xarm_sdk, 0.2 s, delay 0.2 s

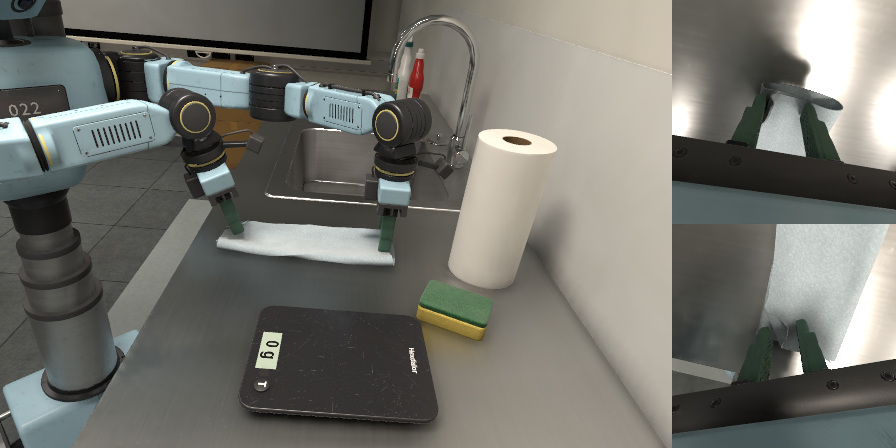R 409 218 934, 11 29 -95, 94 -35 0, 27. L 609 397 934, -1 0 -100, 68 -73 -1, 39. Camera 1020 -154 1332, -61 63 -48, 69 72 8
right.set_servo_cartesian([409.3, 218.1, 934.4, 179.7, -18.1, 69.8])
right.set_gripper_position(210)
left.set_servo_cartesian([608.8, 397.0, 934.4, -179.5, 0.1, 43.2])
left.set_gripper_position(298)

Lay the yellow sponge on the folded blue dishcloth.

right.set_servo_cartesian([375.5, 231.0, 937.9, 179.7, -18.1, 69.9])
left.set_servo_cartesian([591.9, 415.7, 933.1, -179.6, 0.1, 43.2])
